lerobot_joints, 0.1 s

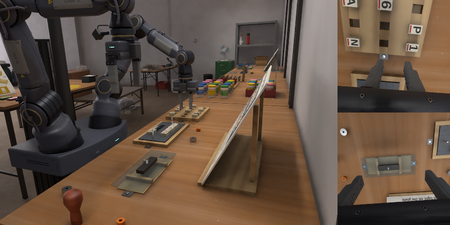R joints -8 11 8 85 -21 90 17, 422 -216 255, 0 0 -100, 0 100 0, 110. L joints 13 20 13 103 -28 61 -78, 437 273 79, 0 0 -100, 100 -1 0, 36. Torso joints 415. Base. Camera 798 -828 361, -37 89 -26, 93 37 -4
{"right_j1.pos": -8.1, "right_j2.pos": 10.7, "right_j3.pos": 7.8, "right_j4.pos": 85.4, "right_j5.pos": -20.7, "right_j6.pos": 89.7, "right_j7.pos": 17.0, "right_grip.pos": 100, "left_j1.pos": 13.4, "left_j2.pos": 19.8, "left_j3.pos": 12.6, "left_j4.pos": 102.6, "left_j5.pos": -27.9, "left_j6.pos": 60.7, "left_j7.pos": -77.9, "left_grip.pos": 33, "t1.pos": 414.8, "forward.pos": 0.0, "left.pos": 0.0, "turn_left.pos": 0.0}

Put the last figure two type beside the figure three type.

{"right_j1.pos": -8.1, "right_j2.pos": 10.7, "right_j3.pos": 7.8, "right_j4.pos": 85.4, "right_j5.pos": -20.7, "right_j6.pos": 89.7, "right_j7.pos": 17.0, "right_grip.pos": 100, "left_j1.pos": 18.3, "left_j2.pos": 21.0, "left_j3.pos": 11.1, "left_j4.pos": 97.4, "left_j5.pos": -27.3, "left_j6.pos": 61.8, "left_j7.pos": -85.8, "left_grip.pos": 33, "t1.pos": 414.8, "forward.pos": 0.0, "left.pos": 0.1, "turn_left.pos": 0.0}
